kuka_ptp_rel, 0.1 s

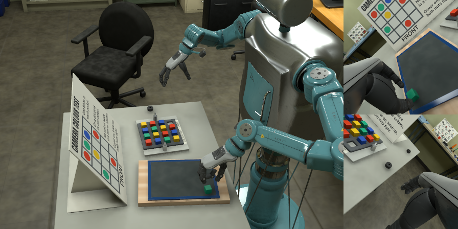R joints -3 51 11 144 44 -93 35, 353 -323 78, -11 0 -99, 99 0 -11, 96, tips 15 -12 123, 21 106 124, 4 106 125. L joints 79 76 -87 135 43 -64 66, 430 283 80, 0 0 -100, -100 6 0, 16, tips 15 -25 124, 15 -69 125, 7 -43 74. Torso joints 300. Base. Camera 837 1112 1024, -25 -76 -60, -95 30 2

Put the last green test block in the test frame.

L: PTP_REL {A1 -0.98, A2 -0.44, A3 -0.38, A4 -0.83, A5 -1.29, A6 0.82, A7 0.40}
L: GRIP(16.8)
